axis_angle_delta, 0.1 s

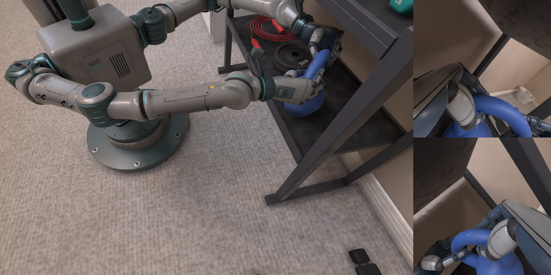R 610 389 552, -11 98 -15, 99 13 7, 22, tips 3 26 122, 22 63 123, 3 63 126, -13 60 119, -27 65 108. L 604 485 546, 69 -69 -23, -72 -70 -5, 13, tips -5 -20 119, 21 -48 119, 6 -48 123, -13 -54 119, -27 -63 107. Camera 774 -96 927, -43 31 -84, 64 77 -5

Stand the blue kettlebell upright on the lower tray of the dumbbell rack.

right position: 0.4 -0.7 -0.3; rotation: -0.34 0.94 0.01 0.5; gripper: 0.7; thumb: 1.6 3.8 -1.6; index: -0.2 -1.7 -0.5; middle: 0.1 -1.4 -0.7; ring: 0.0 -0.3 -0.1; little: -0.1 -0.2 0.0
left position: -0.3 0.4 0.0; rotation: 0.18 0.95 0.26 0.4; gripper: 0.0; thumb: 2.2 -3.2 -0.9; index: -0.2 1.4 -0.7; middle: -0.1 0.9 -0.5; ring: 0.0 0.3 -0.1; little: 0.0 0.0 0.0
